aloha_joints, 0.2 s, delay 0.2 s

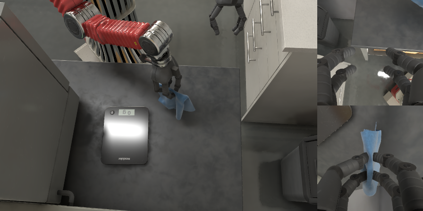R joints 57 1 -18 66 9 -104 -92, 692 -166 144, 28 -5 -96, -28 95 -13, 0, tips 19 -5 146, 18 10 146, -18 6 146, -18 -9 146. L joints 77 42 -81 91 -106 52 -82, 651 141 150, 44 -40 -81, -67 -74 0, 50, tips 18 33 147, 18 -33 147, -18 -33 147, -18 33 147. Torso joints 459. Camera 990 -412 1040, -29 19 -94, 65 76 -5
[1.350, 0.737, -1.422, 1.587, -1.845, 0.912, -1.437, 0.39, 0.018, 0.033, 0.147, 0.018, -0.033, 0.147, -0.018, -0.033, 0.147, -0.018, 0.033, 0.147, 0.993, 0.019, -0.313, 1.159, 0.160, -1.808, -1.603, 0.00, 0.019, -0.005, 0.146, 0.018, 0.010, 0.146, -0.018, 0.006, 0.146, -0.018, -0.009, 0.146, 0.459]

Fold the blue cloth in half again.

[1.350, 0.737, -1.422, 1.587, -1.845, 0.912, -1.437, 0.39, 0.018, 0.033, 0.146, 0.018, -0.033, 0.147, -0.018, -0.033, 0.146, -0.018, 0.034, 0.146, 1.051, 0.052, -0.418, 1.073, 0.191, -1.751, -1.856, 0.00, 0.018, 0.029, 0.121, 0.018, -0.037, 0.109, -0.018, -0.040, 0.107, -0.018, 0.038, 0.108, 0.459]
